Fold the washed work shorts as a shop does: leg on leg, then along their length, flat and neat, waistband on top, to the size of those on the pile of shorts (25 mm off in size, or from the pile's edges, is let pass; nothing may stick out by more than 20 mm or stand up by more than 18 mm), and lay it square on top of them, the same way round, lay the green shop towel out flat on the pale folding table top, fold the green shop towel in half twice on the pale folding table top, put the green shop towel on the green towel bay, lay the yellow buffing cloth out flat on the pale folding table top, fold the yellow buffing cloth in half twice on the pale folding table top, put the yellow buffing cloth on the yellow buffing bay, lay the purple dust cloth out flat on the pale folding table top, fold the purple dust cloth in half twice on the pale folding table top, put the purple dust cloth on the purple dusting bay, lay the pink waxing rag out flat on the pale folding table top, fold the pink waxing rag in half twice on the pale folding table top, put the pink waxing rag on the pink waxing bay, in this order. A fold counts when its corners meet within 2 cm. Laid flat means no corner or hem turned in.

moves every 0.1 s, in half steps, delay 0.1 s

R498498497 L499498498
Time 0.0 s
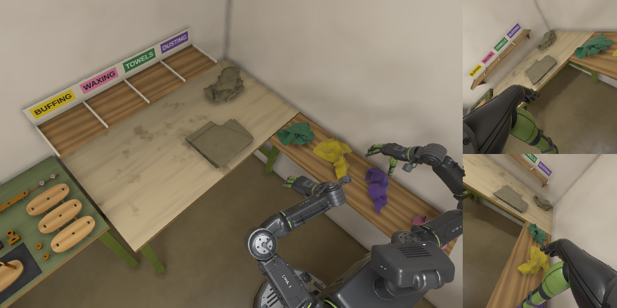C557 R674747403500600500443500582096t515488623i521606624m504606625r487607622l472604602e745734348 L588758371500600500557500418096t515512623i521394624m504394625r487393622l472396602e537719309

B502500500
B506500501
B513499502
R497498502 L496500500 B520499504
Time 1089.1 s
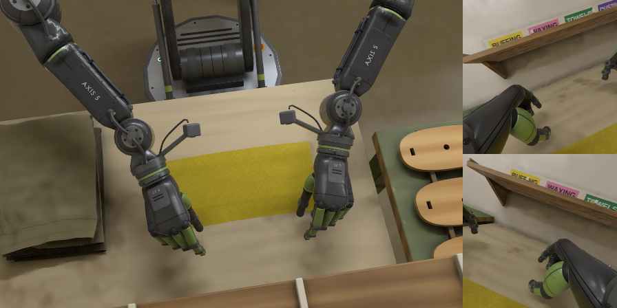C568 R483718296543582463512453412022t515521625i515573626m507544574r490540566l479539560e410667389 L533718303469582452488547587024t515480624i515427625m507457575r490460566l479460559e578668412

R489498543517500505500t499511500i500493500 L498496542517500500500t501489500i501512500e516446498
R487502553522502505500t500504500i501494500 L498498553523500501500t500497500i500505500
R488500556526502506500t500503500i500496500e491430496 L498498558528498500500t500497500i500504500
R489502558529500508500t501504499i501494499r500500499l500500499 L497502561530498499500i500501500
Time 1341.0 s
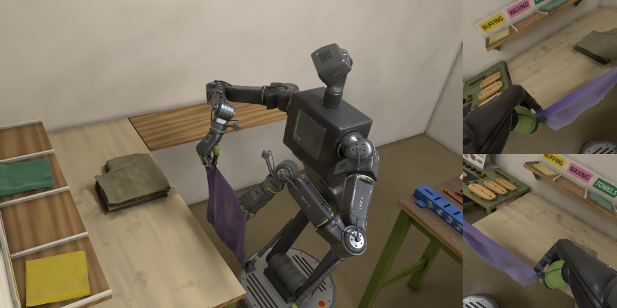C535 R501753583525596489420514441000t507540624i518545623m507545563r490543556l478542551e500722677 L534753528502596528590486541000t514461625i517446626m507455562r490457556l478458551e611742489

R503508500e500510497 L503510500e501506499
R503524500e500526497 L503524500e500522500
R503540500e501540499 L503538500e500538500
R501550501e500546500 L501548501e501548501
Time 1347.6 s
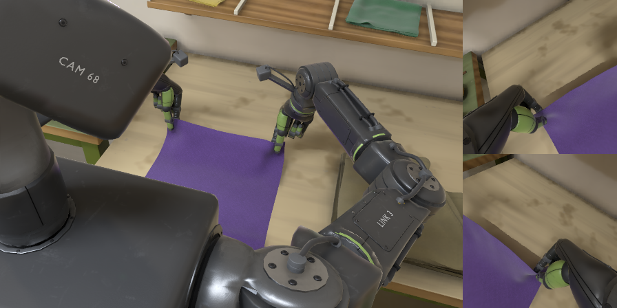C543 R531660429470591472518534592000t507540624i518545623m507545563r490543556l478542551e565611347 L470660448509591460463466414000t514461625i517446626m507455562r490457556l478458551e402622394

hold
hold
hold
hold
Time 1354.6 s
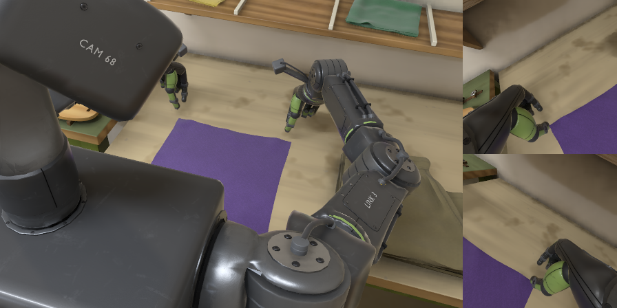C543 R543661453474596493519512598013t515527624i515567625m507543574r490540566l479539560e560611356 L472661474518596480462488408013t515473624i515433625m507457575r490460566l479461559e409619400

R502470498508500500500 L496472498506500498500
R500474496506500498500 L498476498506500498500
R498482496 L500486498
R498492496500500500500 L500494498
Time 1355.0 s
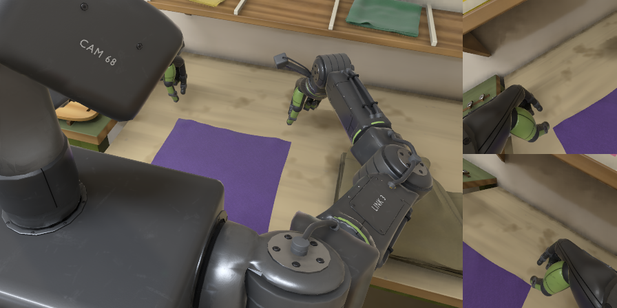C543 R543655453475597498519506598013t515527624i515567625m507543574r490540566l479539560e563610354 L472655474519597485462493408013t515473624i515433625m507457575r490460566l479461559e406619400

hold
hold
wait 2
L500496496
hold
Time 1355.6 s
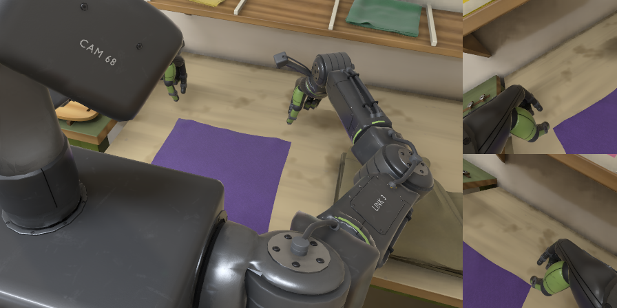C543 R543655453475597498519507598013t515527624i515567625m507543574r490540566l479539560e563610354 L472655474519597485462493408013t515473624i515433625m507457575r490460566l479461559e406619400

hold
hold
B496500500
B483500500
B467500499
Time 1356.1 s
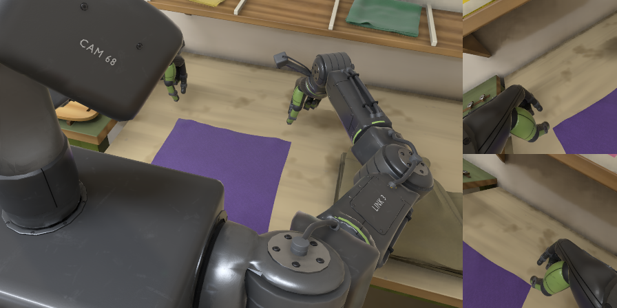C543 R543655453475597498519507598013t515527624i515567625m507543574r490540566l479539560e563610353 L472655474519597484462493408013t515473624i515433625m507457575r490460566l479461559e406619400

B457500499
B458500499
B468500500
L504506510 B484500500
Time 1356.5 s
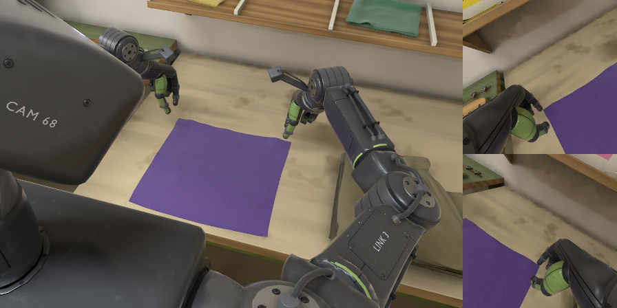C543 R539654435475597499519506598013t515527624i515567625m507543574r490540566l479539560e560610337 L467654457519597485462494408013t515473624i515433625m507457575r490460566l479461559e400619385

hold
hold
hold
hold
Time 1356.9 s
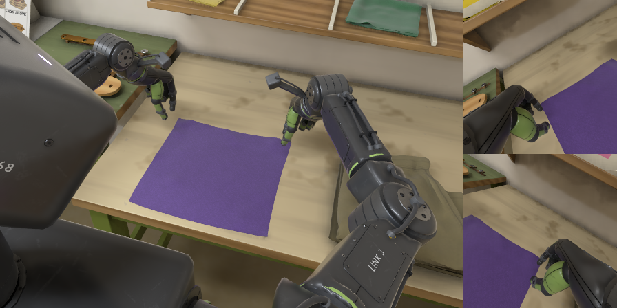C543 R538656434475597498519507598013t515527624i515567625m507543574r490540566l479539560e557610334 L467656456519597484462493408013t515473624i515433625m507457575r490460566l479461559e401619381

hold
hold
hold
hold
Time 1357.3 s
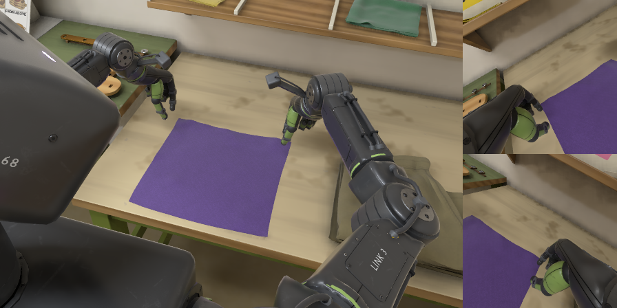C543 R538655433475597498519507598013t515527624i515567625m507543574r490540566l479539560e558610334 L467655455519597485462493408013t515473624i515433625m507457575r490460566l479461559e400619381

hold
R493496480 L495496480
R484494463498500498500 L490494462500500502500
R477494447 L485492445
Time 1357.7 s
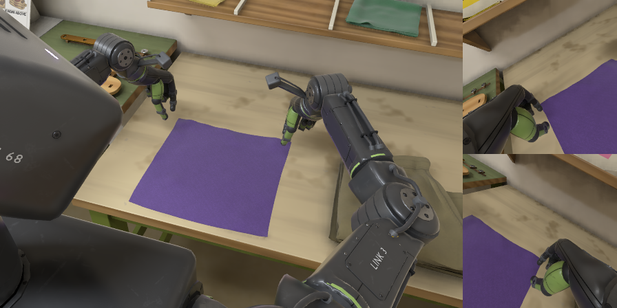C543 R537655432475597498519507598013t515527624i515567625m507543574r490540566l479539560e559610333 L467655454519597485462493408013t515473624i515433625m507457575r490460566l479461559e399620381

R469492437496500498500 L487494429498500504500
R466496426496502498500 L484500419496498504500
R466500418494502498500 L484502413496498504500
R466502414494500498500 L484502411496500504500
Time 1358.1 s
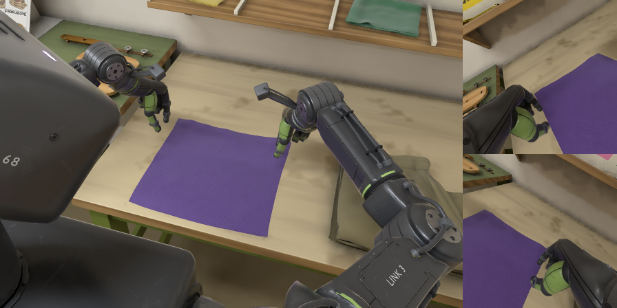C543 R531654419477597496520508598013t515527624i515567625m507543574r490540566l479539560e566612325 L464654440517597484463491408013t515473624i515433625m507457575r490460566l479461559e389625377

R466502414494500498500e528500461 L488500410496500504500
R464504416496500498500 L486504411496500504500
R462508416496500498500 L482508411496500504500
R464514422494500498500 L482510419
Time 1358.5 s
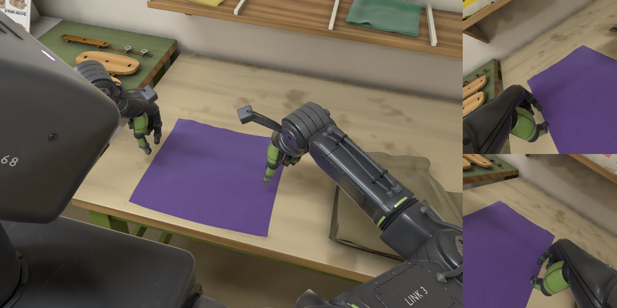C543 R524655401478597494521511597013t515527624i515567625m507543574r490540566l479539560e572613316 L460655421514598483464489408013t515473624i515433625m507457575r490460566l479461559e380629371

R469516429494502498500 L483510429498498504500e469508481
R475512445 L483510443
R484506461498500498500 L488508457496500502500
R491502476 L493504476
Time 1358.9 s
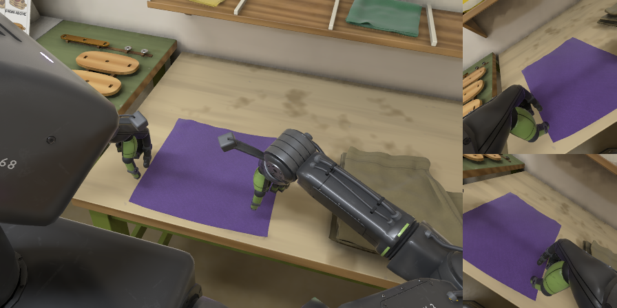C543 R518658386479597491522513597013t515527624i515567625m507543574r490540566l479539560e575616310 L456658405512598482465487407013t515473624i515433625m507457575r490460566l479461559e373632367

hold
L500498498
R500498500 L500498498
hold
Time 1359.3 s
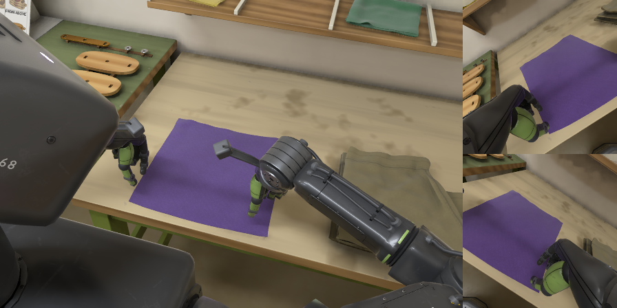C543 R517659383480598490522514596013t515527624i515567625m507543574r490540566l479539560e575616309 L456659402511597481465486408013t515473624i515433625m507457575r490460566l479461559e372632366

hold
R500504498 L500504500
R502512496 L500510500
R502522498 L500520498502500500500
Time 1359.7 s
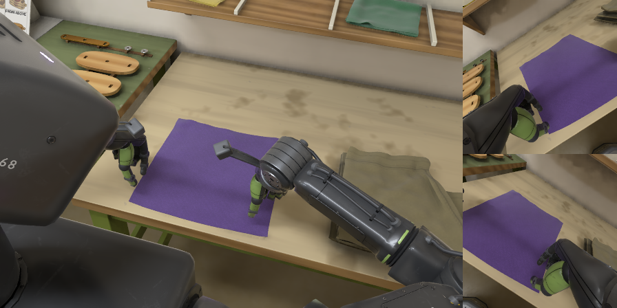C543 R517660383480598490522514597013t515527624i515567625m507543574r490540566l479539560e575616309 L456659403511597480465486408013t515473624i515433625m507457575r490460566l479461559e372632366

R502528500 L500528498
R502530500 L500532498
R504528500 L500528500
R504522500 L498522498
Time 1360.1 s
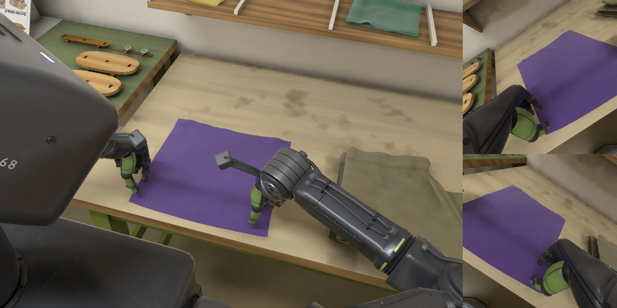C543 R517666383480597490522514596013t515527624i515567625m507543574r490540566l479539560e574619308 L456666403511598481465486407013t515473624i515433625m507457575r490460566l479461559e371635364

R504516500e502500498 L498516498
R502506498 L498508498
R500500498 L500502498
hold
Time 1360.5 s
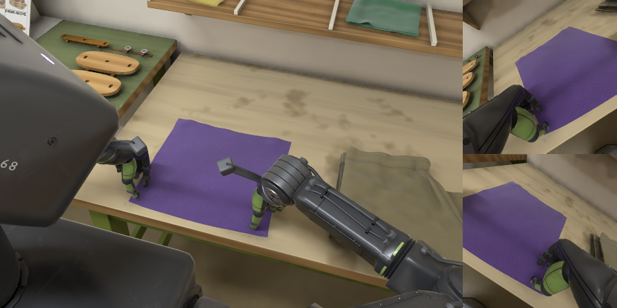C543 R518669383480598490522514597013t515527624i515567625m507543574r490540566l479539560e575619307 L456669403511598481465486407013t515473624i515433625m507457575r490460566l479461559e371636362

hold
hold
hold
R498500500
hold
Ri499500500
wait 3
R500500498 L500500498
R500502498 L500502498
L500504498
hold
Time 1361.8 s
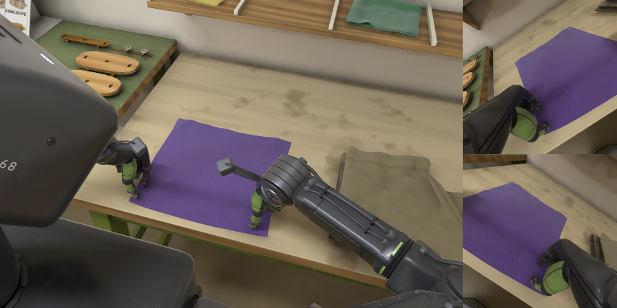C543 R518669384480598491522514597013t515527624i515566625m507543574r490540566l479539560e574619307 L456669403512598482465487407013t515473624i515434625m507457575r490460566l479461559e371636362

R500504498 L498504498
R498504492 L498504492i500499501
R495502480i500502501 L493504480
R493504470 L491504470
R490504468 L490506468
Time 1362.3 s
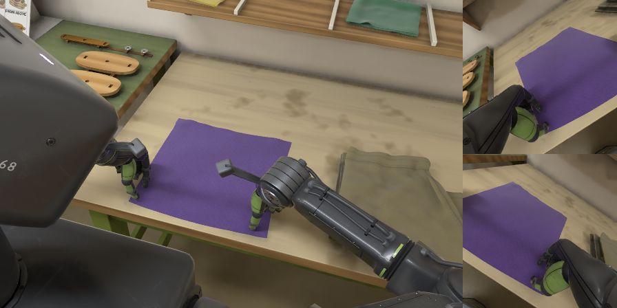C543 R518669382480598491522513597013t515527624i515566625m507543574r490540566l479539560e575620306 L455669401512598482465487407013t515473624i515433625m507457575r490460566l479461559e370636362

R490504468 L490506468
R490504468 L491504470
R490504468i500499500 L489504471
R490504468 L490504468
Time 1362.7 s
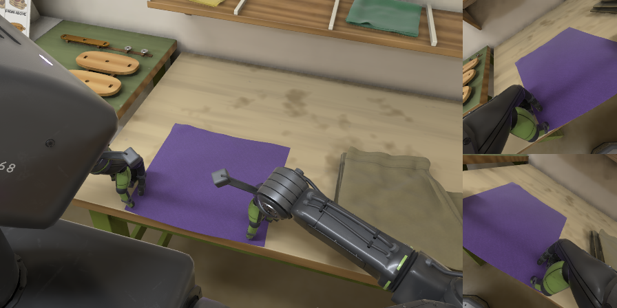C543 R516669376480598491522513597014t515527624i515568626m507543574r490540566l479539560e576620303 L454669396512598482465488407013t515473624i515433626m507457575r490460566l479461559e367637359

R490504468 L490504468
R490504468 L490504468
R493504474i500499499 L491504474i500501500
hold
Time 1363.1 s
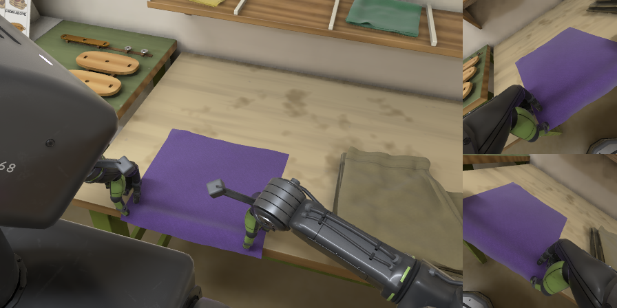C543 R514669371480598491522513597013t515527624i515567626m507543574r490540566l479539560e577620300 L452669390512598482465487407013t515473624i515433626m507457575r490460566l479461559e365637357

R500502494
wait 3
Ri499501501
R500498498 L498502496
R500492498 L498494496i499499499
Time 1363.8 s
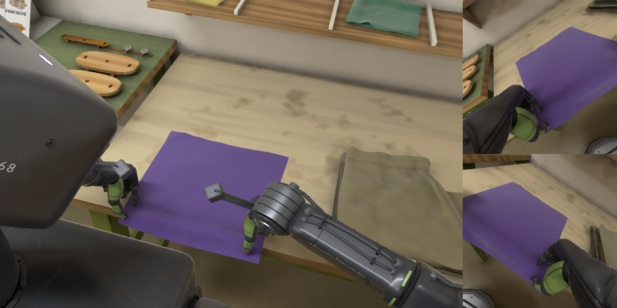C543 R514669369480598491522514597013t515527624i515566625m507543574r490540566l479539560e577620300 L451669389512598482465487407013t515473624i515434626m507457574r490460566l479461559e364637356

R500486498 L498486496
R500480498 L500480498
R500478496 L500478498
R500478496 L500478498i500500501
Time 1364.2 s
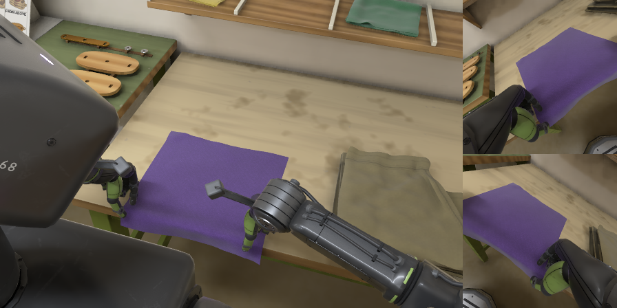C543 R514667369480598490522514597013t515527624i515567626m507543574r490540566l479539560e577620300 L451667388511598481465486407013t515473624i515433625m507457575r490460566l479461559e364637357

R500482498 L500480498
R500488498 L500488500
hold
hold
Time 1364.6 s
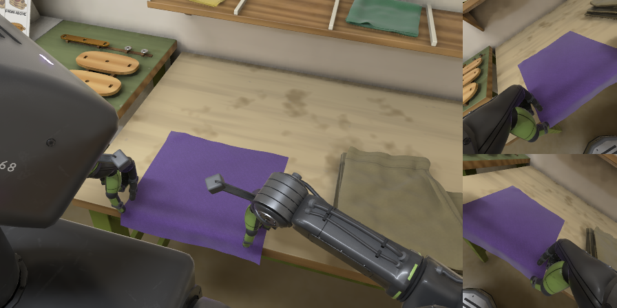C543 R514664369480598490522514597013t515527624i515567626m507543574r490540566l479539560e578618300 L451663388512598481465487407013t515473624i515433626m507457574r490460566l479461559e365636359

hold
hold
hold
hold
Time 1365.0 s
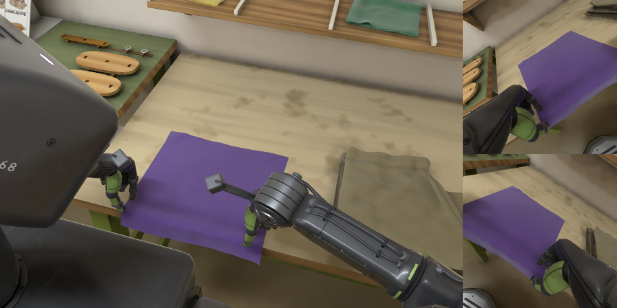C543 R514663369480598490522514596013t515527624i515567626m507543574r490540566l479539560e578618300 L451663388511598481465486407013t515473624i515433626m507457574r490460566l479461559e365636359

hold
hold
R500494498506500500500t500494500i501506500 L500494498506500498500t500507500i500494500
R500488498514500497500t500482500i501518500 L502490496512500495500t500519500i500482500
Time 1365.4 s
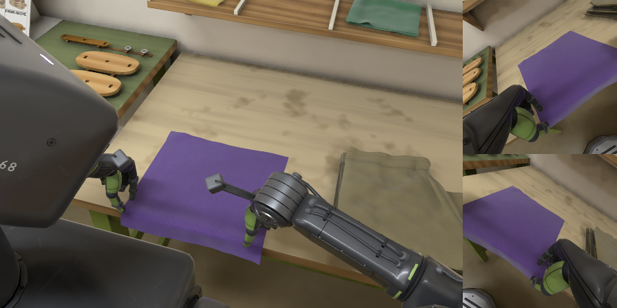C543 R514663369480598491522514597013t515527624i515567626m507543574r490540566l479539560e578618300 L451663388512598482465487407013t515473624i515433626m507457574r490460566l479461559e365636358

R502484494520502495500t500471500i500529500 L504486492518498493500t500529500i500471500
R502484492524502495500t500475500i500524500 L504484490524498491500t500525500i500476500
R502486492528502495500 L501484488527498489500
R502486492532502494500i500504499 L499486488529498489500i500496499
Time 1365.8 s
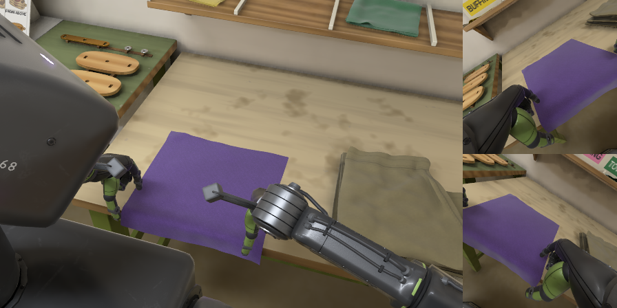C543 R514661368483598504523500597053t515500625i515595626m507543574r490540566l479539560e579619296 L452661388516598494465500406054t515500625i515405626m507457574r490460566l479461559e363637356

R502490490532502492500 L499490486529498489500
R501494488532502492500 L501492486529498489500
R499498488532502494500 L499494486531498486500
R497498488532502494500e498514466 L497498484531498486500
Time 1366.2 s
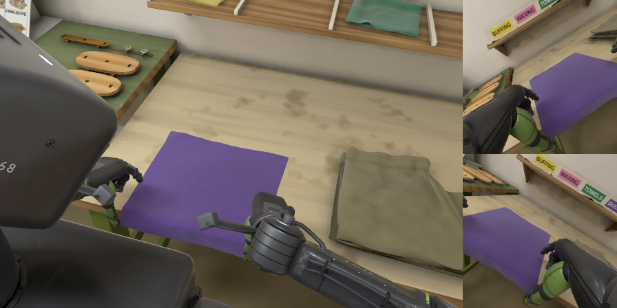C543 R515659367488596527524477594061t515495625i515598625m507543574r490540566l479539560e580621289 L453659386525596515468523408061t515505624i515402625m507457574r490460566l479461559e359639349

R497502484534502492500 L493504482531498488500
R497506482534502490500 L491508482531498488500
R495514480532502492500 L491514480531498488500e475506447
R495518478532502492500 L491518480532498490500
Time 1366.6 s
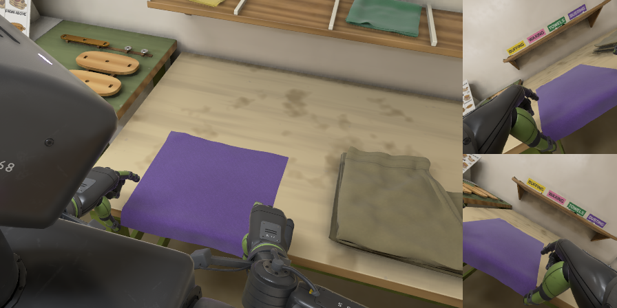C543 R515659365493587549523454586061t515495625i515599625m507543574r490540566l479539560e578625281 L452659383533587537472546416061t515505624i515401625m507457574r490460566l479461559e353642338

R495524478534502492500 L493524480532498490500
R497526480534502492500 L493528482531498488500
R497528488532502490500 L495530486531498488500
R498530494532502490500e480528493 L496530494531498488500
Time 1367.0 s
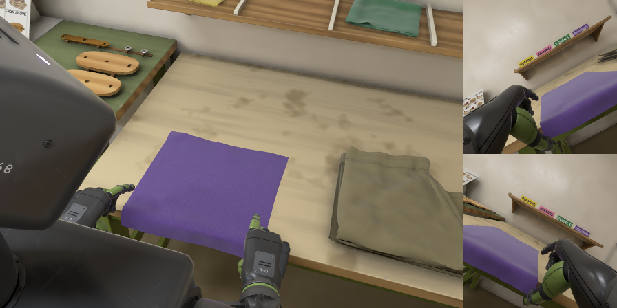C543 R514664361499573568521433572061t515495625i515599625m507543574r490540566l479539560e575631273 L451664380538573556478567429061t515505624i515401625m507457574r490460566l479461559e350644326

R498532504530500493500 L500532504530500491500
R501532512526500493500 L503534514526500493500
R503530514520500493500 L503530516522500495500
R502522510516500495500 L505522512516500495500
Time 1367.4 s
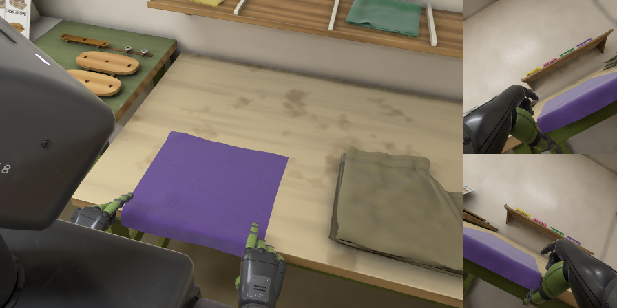C543 R514670362503557582517419555061t515495625i515599625m507543574r490540566l479539560e571637272 L451671381543557570483581444061t515505624i515401625m507457574r490460566l479461559e352647320

R502512506 L502510506508500498500
L500502502
R500498500500500500500
hold
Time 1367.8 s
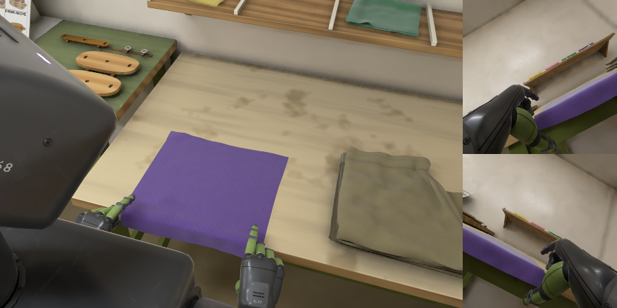C543 R514673363504551586515414549061t515495625i515599625m507543574r490540566l479539560e568640273 L451673382544550574485586451061t515505624i515401625m507457574r490460566l479461559e354649320

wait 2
R502500502 L500500502
hold
L502498502
R500500502
L500498502
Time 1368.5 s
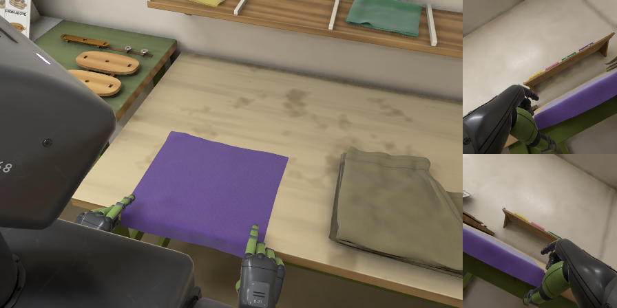C543 R515673363504550586515414549061t515495625i515599625m507543574r490540566l479539560e569640273 L451673382544551574485586451061t515505624i515401625m507457574r490460566l479461559e354649320

hold
R500498502 L500500504
R502500506 L502500506
R503502514 L505500514
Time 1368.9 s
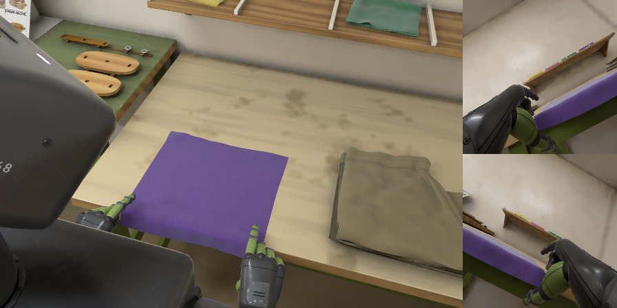C543 R515673364504550586515414549061t515495625i515599625m507543574r490540566l479539560e569640273 L451673383544551574485586451061t515505624i515401625m507457574r490460566l479461559e354649320

R503506520 L505500522
R505504524 L507500526
R507502526 L507502526
R507498526 L509500526
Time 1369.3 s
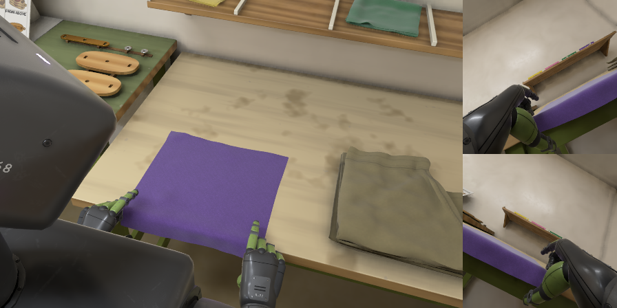C543 R516674368504550586515414549061t515495625i515599625m507543574r490540566l479539560e568640276 L453674387544551574485586451061t515505624i515401625m507457574r490460566l479461559e357650323

R509498524 L507498524
R509498522 L507498520
R505500518 L505498516
R503500512 L503498512
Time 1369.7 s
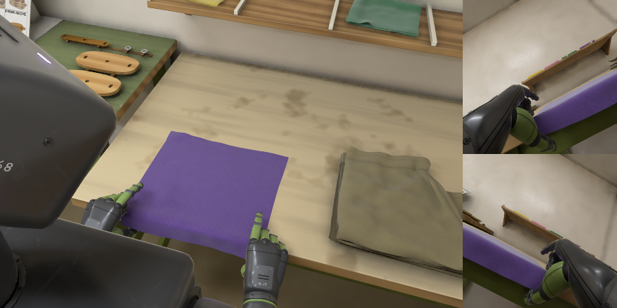C543 R517674373504551586515414549061t515495625i515599625m507543574r490540566l479539560e568640277 L454674392544551574485586451061t515505624i515401625m507457574r490460566l479461559e358651324

L500498504
hold
R500498498
hold
hold
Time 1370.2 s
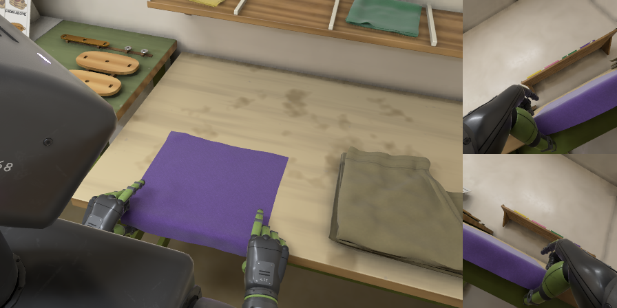C543 R518674374504550586515414549061t515495625i515599625m507543574r490540566l479539560e568641278 L455674393544551574485586451061t515505624i515401625m507457574r490460566l479461559e359651325

R500492496 L498494498
R500486494 L496488496
R500488494
L498494498
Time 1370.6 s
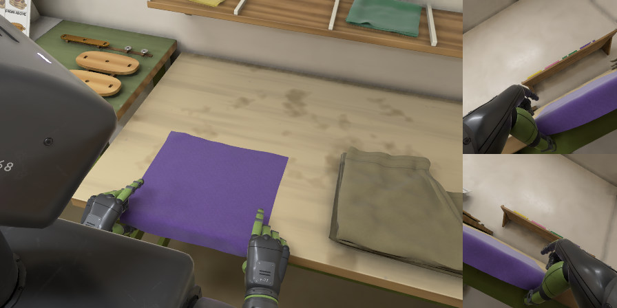C543 R518672373504551586515414549061t515495625i515599625m507543574r490540566l479539560e568640277 L454672393544551574485586451061t515505624i515401625m507457574r490460566l479461559e358651325

R498492494 L498494494
R495488488 L495488488
R495482486 L495482486
R495476486 L495478486
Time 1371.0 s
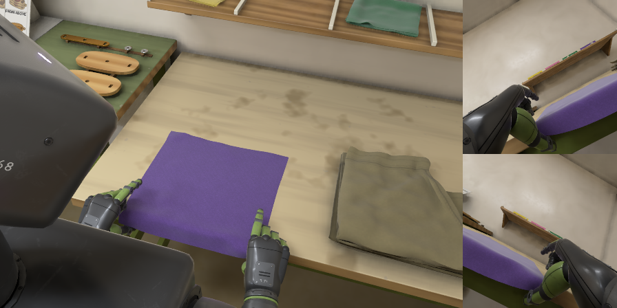C543 R517670371504551586515414549061t515495625i515599625m507543574r490540566l479539560e569639276 L453670391544551574485586451061t515505624i515401625m507457574r490460566l479461559e356650324

R495468486e512488497 L495472484
R495464486 L495468486
R496476492 L498478492
R498490498
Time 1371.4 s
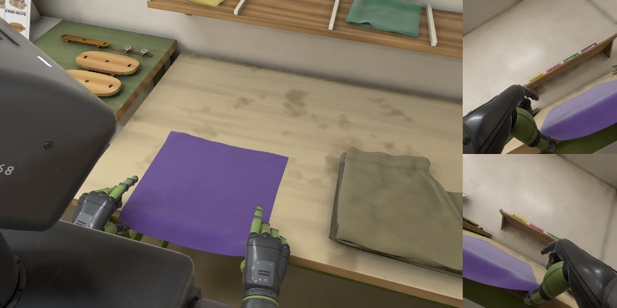C543 R516664368504551586515414549061t515495625i515599625m507543574r490540566l479539560e571637275 L453665388544551574485586451061t515505624i515401625m507457574r490460566l479461559e354649323

L500498500
hold
hold
hold
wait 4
